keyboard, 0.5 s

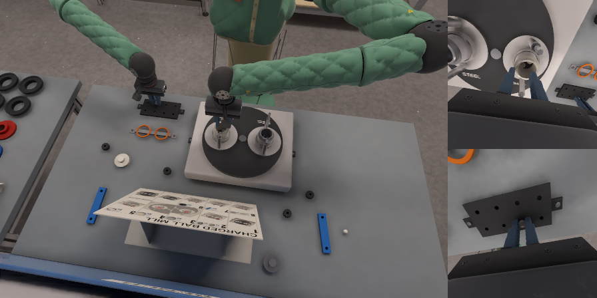R -282 880 664, 0 100 0, -99 0 14, 13. L 2 755 478, 0 100 0, -99 0 15, 30. Base. Camera 903, 0 89 45, 100 0 0

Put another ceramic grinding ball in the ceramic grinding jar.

R> d47 r45 s34 x12 L> d31 r61 s30
